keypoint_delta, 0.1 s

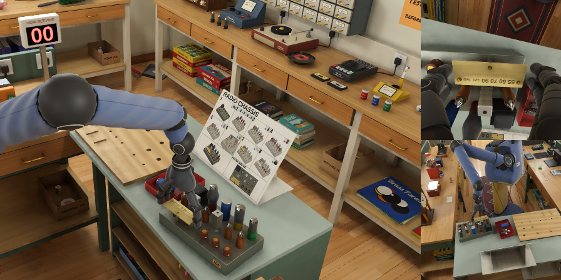R -33 1034 1202, 1 100 1, -70 0 71, 146, tips 0 -85 176, 15 83 178, -15 83 178. Base. Camera 1127, 3 53 85, 100 -6 0

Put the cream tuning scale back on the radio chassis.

R500495500504501497497501504t500500500i500500500m500500500
